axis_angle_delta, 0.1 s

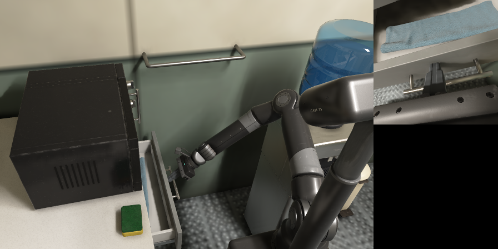R 540 338 701, 1 74 -67, 100 -2 -1, 0. Camera -358 540 1824, 73 -22 -65, -25 -97 4

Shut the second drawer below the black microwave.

position: -0.1 5.0 0.0; rotation: 1.00 -0.03 0.04 4.5; gripper: 0.0
